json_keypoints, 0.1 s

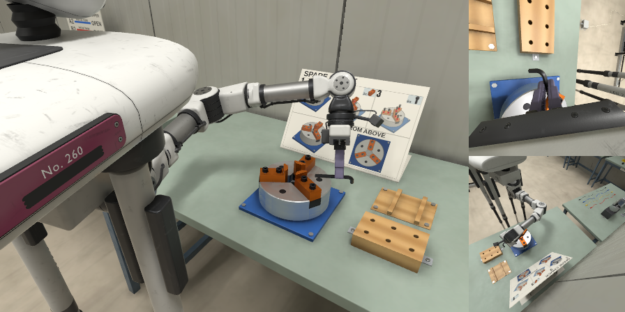R 563 -391 991, -48 -13 -87, -87 1 49, 7. Base. Camera -150 -406 1463, 79 33 -52, 36 -93 -4
{"arm": {"points": [621.0, -376.0, 1095.3, 574.9, -391.5, 984.8, 551.3, -391.3, 997.9]}, "base": [0.0, 0.0, 0.000]}

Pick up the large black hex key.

{"arm": {"points": [624.6, -341.2, 1095.4, 558.4, -362.1, 996.9, 542.9, -362.4, 1009.5]}, "base": [0.1, 0.1, 0.000]}
